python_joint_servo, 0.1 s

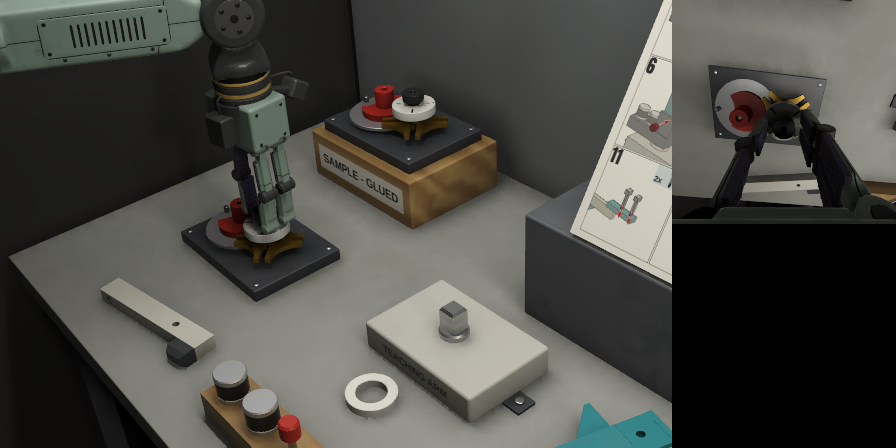R joints -61 106 89 103 74 87 -30, 713 69 81, -1 0 -100, -21 -98 0, 41. Torso joints 618. Base. Camera 12 -597 664, 66 52 -54, 57 -82 -10
arm.servo_j([-1.066, 1.852, 1.562, 1.806, 1.289, 1.516, -0.517])
arm.gripper.move(0.041)
torso.move(0.618)
base.move(0.000, 0.000, 0.000)

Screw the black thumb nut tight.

arm.gripper.move(0.001)
